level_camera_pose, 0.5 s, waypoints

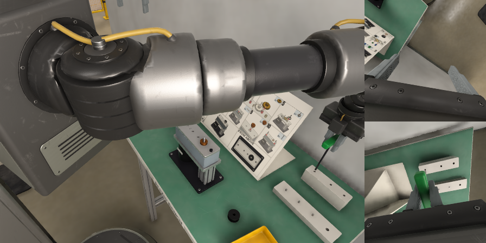R 438 550 491, 0 100 0, 54 0 -84, 17. L -178 299 928, 0 100 0, -83 0 55, 110. Base. Camera 1554, 0 68 73, 100 0 0
R610637373500600500554500416017 L456575482500600500417500555110 B500500500

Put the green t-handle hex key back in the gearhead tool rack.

R609639373500600500554500416000
